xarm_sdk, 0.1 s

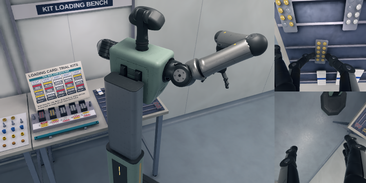R 411 -314 399, 0 0 -100, 0 100 0, 126, tips 0 -75 145, 23 74 147, 0 74 147, -23 74 147. L 492 308 32, 0 0 -100, -76 65 0, 26, tips 0 23 145, 23 -102 129, 0 -21 146, -23 -102 129. Base. Camera -956 -644 1312, 67 44 -60, 56 -83 1
right.set_servo_cartesian([411.3, -314.3, 398.5, 180.0, -0.1, 180.0])
right.set_gripper_position(850)
right.move_thumb(0.0, -75.3, 145.1)
right.move_index(23.0, 73.6, 146.7)
right.move_middle(0.0, 73.6, 146.7)
right.move_ring(-23.0, 73.6, 146.7)
left.set_servo_cartesian([491.6, 308.0, 31.6, -179.8, 0.0, -130.7])
left.set_gripper_position(174)
left.move_thumb(0.0, 22.9, 144.6)
left.move_index(23.0, -102.2, 129.3)
left.move_middle(0.0, -20.6, 146.4)
left.move_ring(-23.0, -102.1, 129.4)
base.move(0.0, 0.0, 0.0)

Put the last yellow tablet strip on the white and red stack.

right.set_servo_cartesian([411.6, -314.3, 398.5, 180.0, 0.0, 180.0])
left.set_servo_cartesian([491.2, 307.6, 31.9, -179.8, 0.0, -130.7])
left.set_gripper_position(117)
left.move_thumb(0.0, 18.9, 144.6)
left.move_index(23.0, -102.3, 129.3)
left.move_middle(0.0, -15.6, 146.4)
left.move_ring(-23.0, -101.5, 129.9)
base.move(0.2, 0.0, 0.0)
